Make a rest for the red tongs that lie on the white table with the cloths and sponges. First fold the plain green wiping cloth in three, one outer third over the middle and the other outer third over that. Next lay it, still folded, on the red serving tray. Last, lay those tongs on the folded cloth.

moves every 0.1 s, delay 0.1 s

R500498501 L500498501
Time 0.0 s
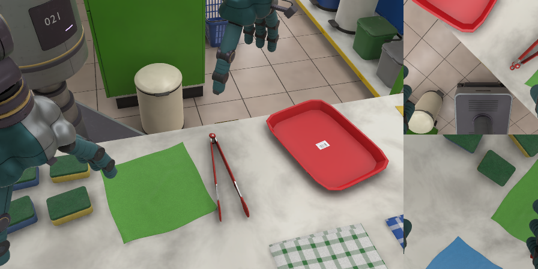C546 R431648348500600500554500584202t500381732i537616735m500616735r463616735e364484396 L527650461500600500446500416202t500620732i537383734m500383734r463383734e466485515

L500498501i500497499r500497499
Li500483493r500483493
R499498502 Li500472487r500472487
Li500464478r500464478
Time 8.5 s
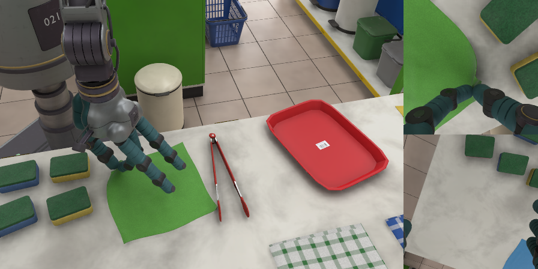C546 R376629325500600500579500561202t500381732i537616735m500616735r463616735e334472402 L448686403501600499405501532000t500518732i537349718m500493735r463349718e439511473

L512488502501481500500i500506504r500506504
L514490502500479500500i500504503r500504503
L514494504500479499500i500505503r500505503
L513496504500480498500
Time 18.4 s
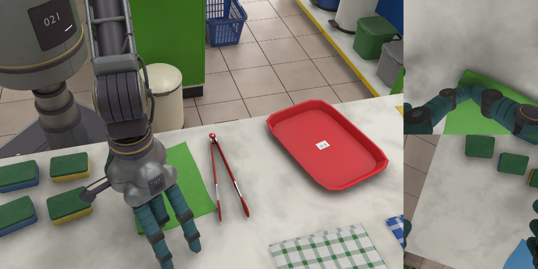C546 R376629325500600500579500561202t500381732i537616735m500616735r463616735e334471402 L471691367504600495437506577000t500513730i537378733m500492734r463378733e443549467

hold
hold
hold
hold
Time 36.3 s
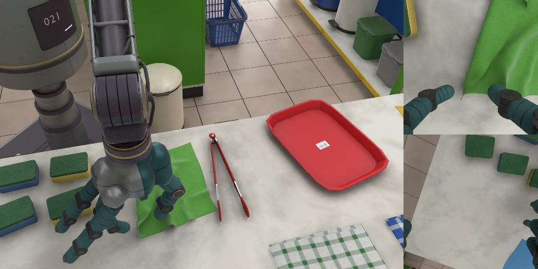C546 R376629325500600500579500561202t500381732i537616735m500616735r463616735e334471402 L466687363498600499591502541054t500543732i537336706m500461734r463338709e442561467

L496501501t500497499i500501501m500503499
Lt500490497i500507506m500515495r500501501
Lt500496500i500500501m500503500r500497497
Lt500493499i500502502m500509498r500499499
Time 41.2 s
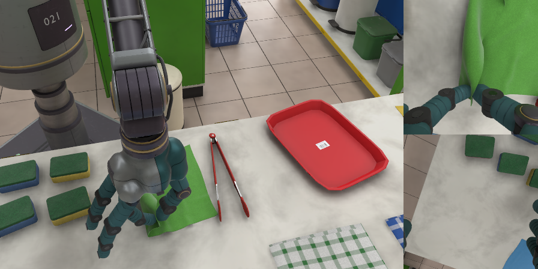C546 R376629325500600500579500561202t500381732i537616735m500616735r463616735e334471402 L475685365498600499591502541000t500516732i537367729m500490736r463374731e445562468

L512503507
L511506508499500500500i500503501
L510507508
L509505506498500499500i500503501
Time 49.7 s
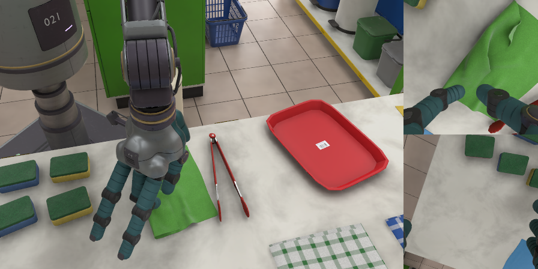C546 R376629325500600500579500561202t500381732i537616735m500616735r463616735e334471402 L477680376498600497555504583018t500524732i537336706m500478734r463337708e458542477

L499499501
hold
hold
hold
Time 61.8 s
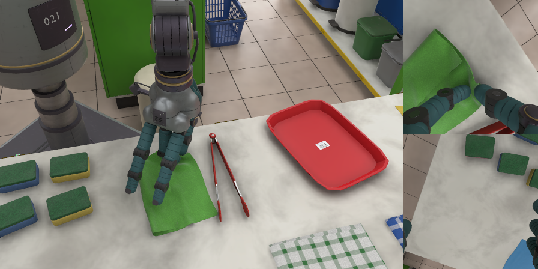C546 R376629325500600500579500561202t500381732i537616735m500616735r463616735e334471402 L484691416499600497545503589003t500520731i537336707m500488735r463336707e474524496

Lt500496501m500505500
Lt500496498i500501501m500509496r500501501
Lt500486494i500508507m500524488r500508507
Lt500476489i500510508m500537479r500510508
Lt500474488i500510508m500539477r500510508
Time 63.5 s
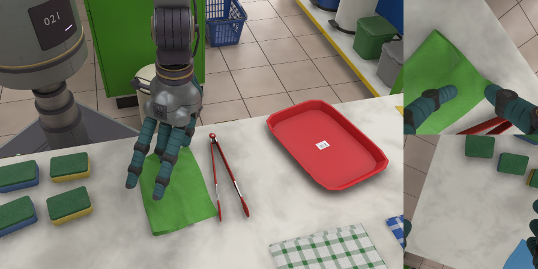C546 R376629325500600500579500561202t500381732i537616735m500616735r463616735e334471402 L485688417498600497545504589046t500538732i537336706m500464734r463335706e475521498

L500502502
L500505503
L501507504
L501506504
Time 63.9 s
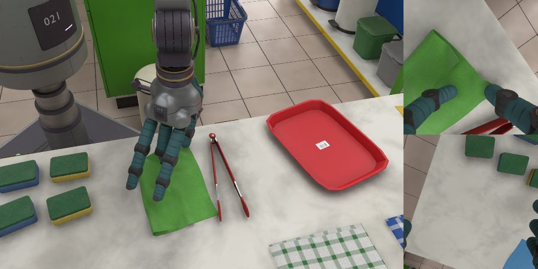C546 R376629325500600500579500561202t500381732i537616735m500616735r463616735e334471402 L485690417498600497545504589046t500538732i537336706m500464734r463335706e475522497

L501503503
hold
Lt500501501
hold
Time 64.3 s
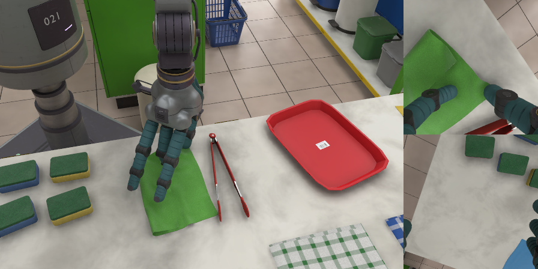C546 R376629325500600500579500561202t500381732i537616735m500616735r463616735e334471402 L485691418499600497545503589044t500537731i537336706m500464734r463335706e475523497

hold
L499500500t500496500m500504500
L498501499
L497501497t500496500m500504500
L496500497t500496500m500504500
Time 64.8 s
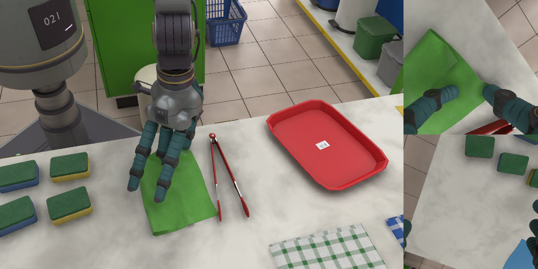C546 R376629325500600500579500561202t500381732i537616735m500616735r463616735e334471402 L485691417499600497545503589039t500535731i537336706m500468734r463335706e475523497

L496500497m500504500
L497500497t500497500m500504500
L497500497t500497501m500504500
L497500497t500497501m500504500
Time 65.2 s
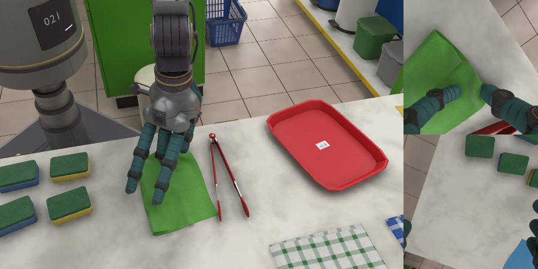C546 R376629325500600500579500561202t500381732i537616735m500616735r463616735e334471402 L484691416499600497545503589030t500531731i537336706m500472734r463335706e474523496

L497500497t500497500m500504500
L497501497t500496500m500504500
L497501497t500496500m500504500
L497500498t500496500m500504500
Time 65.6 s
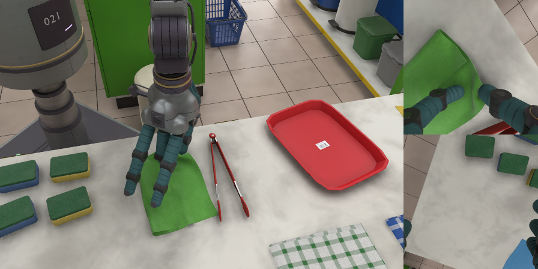C546 R376629325500600500579500561202t500381732i537616735m500616735r463616735e334471402 L484691414499600497545503589022t500527731i537336706m500477734r463335706e473524495

L497500499t500496500m500504500
Lm500504500
Lt500497500m500504500
Lt500497501m500504500
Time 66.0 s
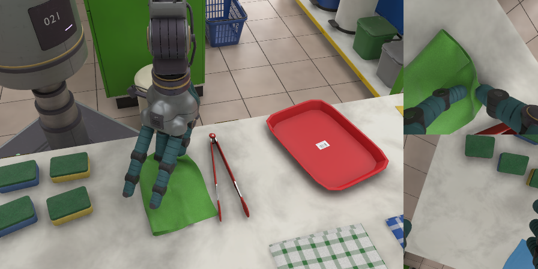C546 R376629325500600500579500561202t500381732i537616735m500616735r463616735e334471402 L483691413499600497545503589013t500523731i537336706m500482734r463335706e473524494

Lt500497501m500504500
Lt500497501m500504500
Lt500496500m500505500
Lt500495500m500505500
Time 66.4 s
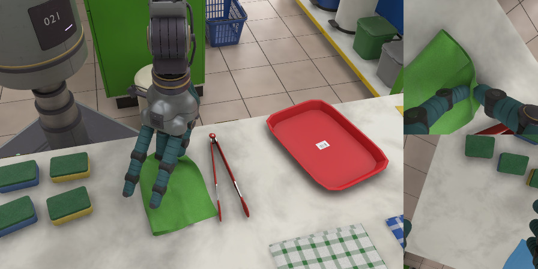C546 R376629325500600500579500561202t500381732i537616735m500616735r463616735e334471402 L483691413499600497545503589004t500519732i537336706m500487734r463335706e473524494

Lm500505500
Lt500501500m500505500
Lt500501500m500506499
Lt500491497i500504503m500514494r500503502
L499500502t500481492i500510508m500526486r500507506
Lt500473488i500510508m500538478r500510508
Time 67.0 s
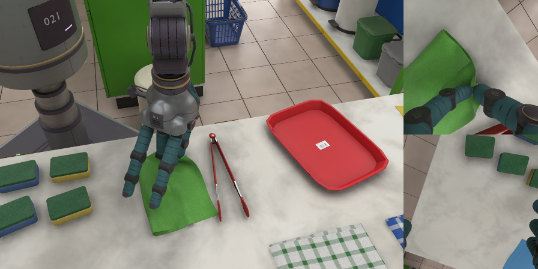C546 R376629325500600500579500561202t500381732i537616735m500616735r463616735e334471402 L483691413499600497545503589000t500518732i537337707m500490736r463337708e473524494

L499499502i500510508r500510508
Li500510507r500510508
Li500511507r500510507
Li500511507r500511507
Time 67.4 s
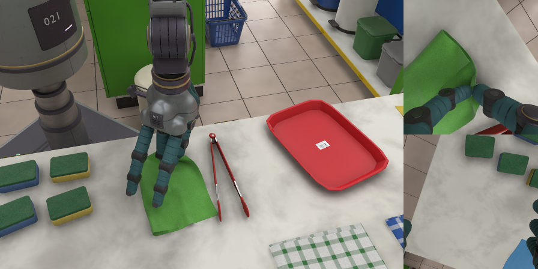C546 R376629325500600500579500561202t500381732i537616735m500616735r463616735e334471402 L483691413499600497545503589000t500517732i537350718m500490735r463349717e473524494

Li500511507r500511507
Li500511506r500511506
Li500511506r500511506
Li500511506r500509505
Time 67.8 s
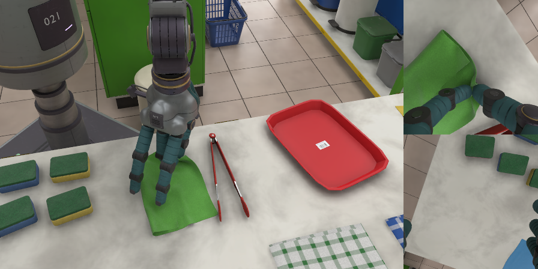C546 R376629325500600500579500561202t500381732i537616735m500616735r463616735e334471402 L483691413499600497545504589000t500517732i537364726m500490735r463362726e473524495

L499496501500501500500i500508504r500508504
L498490500500502500500
L496484498500504500500r500504501
L495481497500505500500r500503501
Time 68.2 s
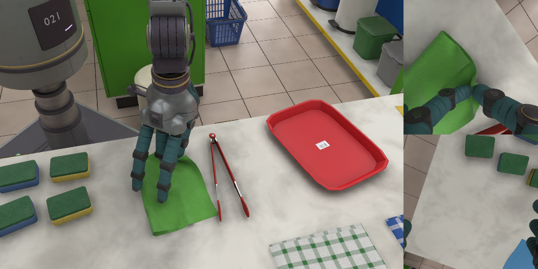C546 R376629325500600500579500561202t500381732i537616735m500616735r463616735e334471402 L483690413498600497546503589000t500517732i537375732m500490735r463373731e473523495

L494482497500508500500
L492486497500514500500e504503504
L491490497500519501500e505507503
L490493497500520501500e504509501
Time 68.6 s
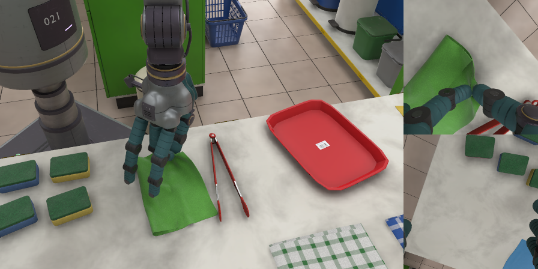C546 R376629325500600500579500561202t500381732i537616735m500616735r463616735e334472402 L480683411498600497559504580000t500517732i537376732m500490735r463376732e474520497

L491494496500520500500e504509501
L489496497500520500500e504511500
L490498499499520501500e504510500
L491500499499519502500e505512501
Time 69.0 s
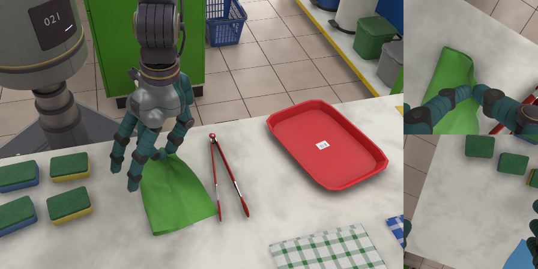C546 R376629325500600500579500561202t500381732i537616735m500616735r463616735e334472402 L477682410497600498578504563000t500517732i537376732m500490735r463376732e475522497

L491501500499519502500
L491501499499519502500
L493500499499516501500
hold
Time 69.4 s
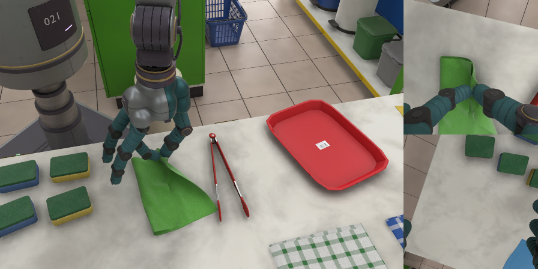C546 R376629325500600500579500561202t500381732i537616735m500616735r463616735e334471402 L472683409494600498593506536000t500517732i537376732m500490735r463376732e477526498

L498499501
L499498501499499500500
hold
hold
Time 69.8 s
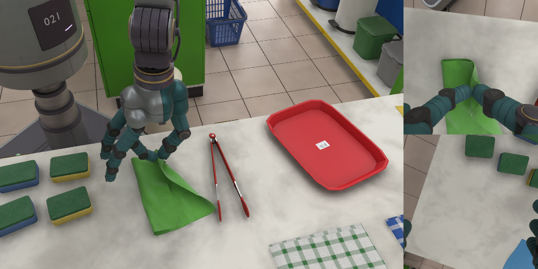C546 R376629325500600500579500561202t500381732i537616735m500616735r463616735e334471402 L472683408494600498595507532000t500517732i537376732m500490735r463376732e477526498

hold
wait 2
L500498502500501500500
hold
hold
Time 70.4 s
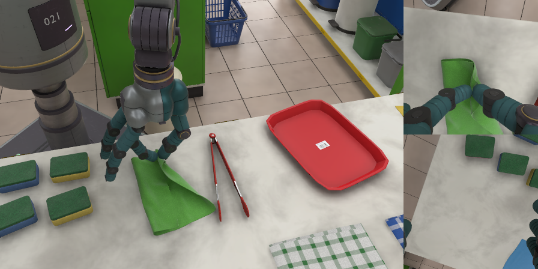C546 R376629325500600500579500561202t500381732i537616735m500616735r463616735e334471402 L472683409494600498595507532000t500517732i537376732m500490735r463376732e477526498

hold
hold
hold
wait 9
L497499503500506502500
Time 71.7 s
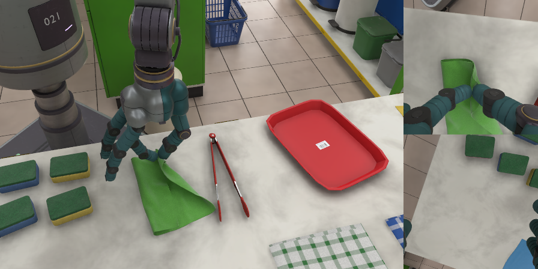C546 R376629325500600500579500561202t500381732i537616735m500616735r463616735e334471402 L472683409494600498595507531000t500517732i537376732m500490735r463376732e477526499

L494499504499513503500
L493500506499517504500
L493500506499517504500
L493500506499516504500
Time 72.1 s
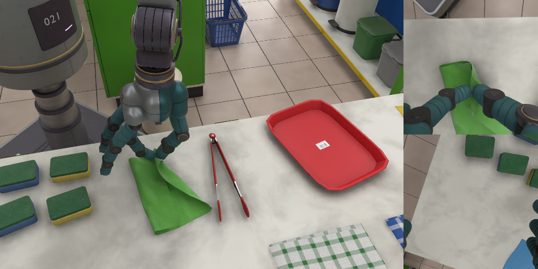C546 R376629325500600500579500561202t500381732i537616735m500616735r463616735e334471402 L470683410490600499598510517000t500517732i537376732m500490735r463376732e480528500

L493501506499516503500
L491502506500517503500
L491504507501517503500
L491504507500516502500
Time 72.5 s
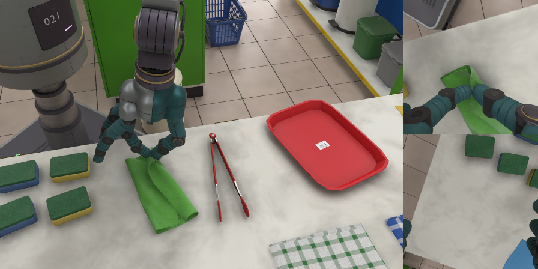C546 R376629325500600500579500561202t500381732i537616735m500616735r463616735e334471402 L467684412486599501599514493000t500517732i537376732m500490735r463376732e482532502

L492503507500515502500
L494501505500509501500
hold
hold
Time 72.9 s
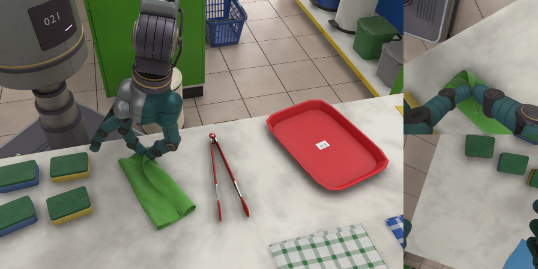C546 R376629325500600500579500561202t500381732i537616735m500616735r463616735e334471402 L464686414483598505595517474000t500517732i537376732m500490735r463376732e483536502

hold
hold
L499499501
L496500502
L492501502500501499500
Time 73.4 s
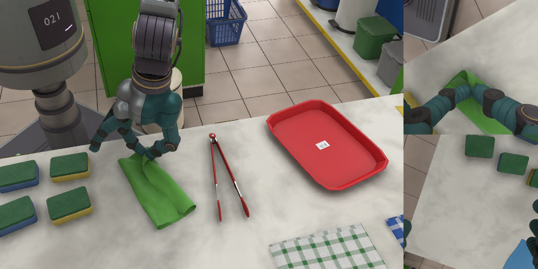C546 R376629325500600500579500561202t500381732i537616735m500616735r463616735e334471402 L464686414484599505595517474000t500517732i537376732m500490735r463376732e482536502

L490502502
L489502502499501499500
L491502503499500499500
L491501504499500499500
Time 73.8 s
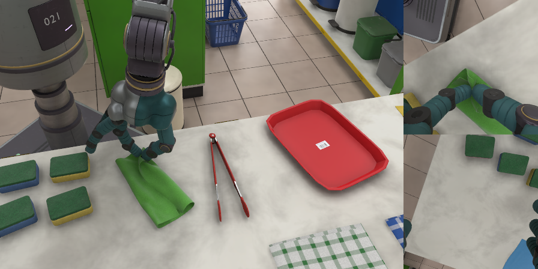C546 R376629325500600500579500561202t500381732i537616735m500616735r463616735e334471402 L460688414485599504595516473000t500517732i537376732m500490735r463376732e481535501

L491501505500500499500
L491502505500500499500
L494500503
hold
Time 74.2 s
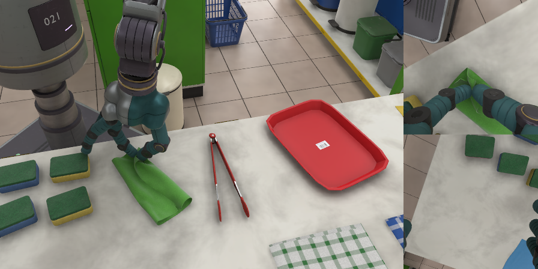C546 R376629325500600500579500561202t500381732i537616735m500616735r463616735e334471402 L457689415486599504595514473000t500517732i537376732m500490735r463376732e480534500

hold
hold
L499499502
hold
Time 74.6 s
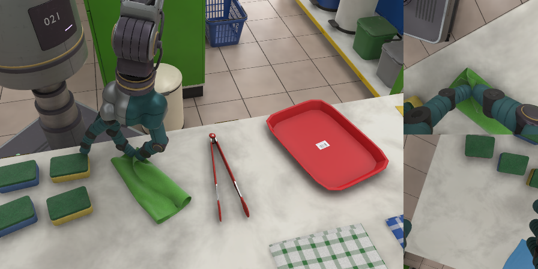C546 R376629325500600500579500561202t500381732i537616735m500616735r463616735e334471402 L456689415486599504595514473000t500517732i537376732m500490735r463376732e480533500

L499498501500499500500
L501496500500494499500e500502500
L502495500500488499500
L502495500499485499500
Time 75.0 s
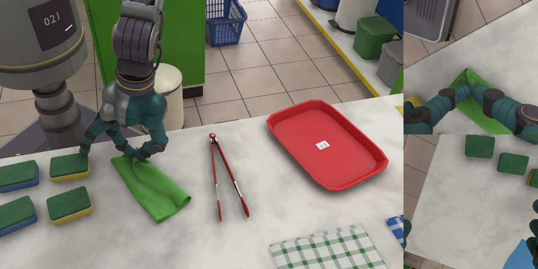C546 R376629325500600500579500561202t500381732i537616735m500616735r463616735e334471402 L456689415487599504596514476000t500517732i537376732m500490735r463376732e480533500

L502494500499485499500
L502494500500485499500
L502494500500485499500
L502494500500486499500
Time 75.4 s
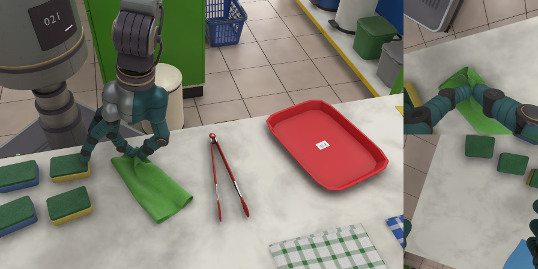C546 R376629325500600500579500561202t500381732i537616735m500616735r463616735e334472402 L457687415488599500599512497000t500517732i537376732m500490735r463376732e480529500

L502494500500486499500
L501494500500486499500
L501495500500487499500
L501496500500492499500
